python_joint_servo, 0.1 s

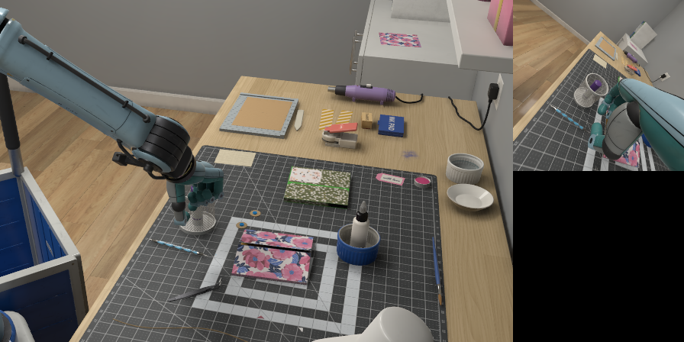R joints -66 -8 14 122 51 43 -100, 328 456 105, 2 3 -100, -63 77 1, 10, tips 20 36 128, 21 74 130, 8 52 88, -12 48 79, -25 46 71. Camera 1239 8 814, -72 47 -51, 54 84 3
arm.servo_j([-1.148, -0.143, 0.252, 2.131, 0.889, 0.757, -1.746])
arm.gripper.move(0.010)
arm.move_thumb(0.020, 0.036, 0.128)
arm.move_index(0.021, 0.074, 0.130)
arm.move_middle(0.008, 0.052, 0.088)
arm.move_ring(-0.012, 0.048, 0.079)
arm.move_little(-0.025, 0.046, 0.071)

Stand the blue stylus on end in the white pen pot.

arm.servo_j([-1.133, -0.125, 0.277, 2.139, 0.918, 0.727, -1.751])
arm.gripper.move(0.009)
arm.move_thumb(0.021, 0.037, 0.128)
arm.move_index(0.021, 0.075, 0.129)
arm.move_middle(0.007, 0.052, 0.089)
arm.move_ring(-0.013, 0.048, 0.079)
arm.move_little(-0.025, 0.046, 0.070)
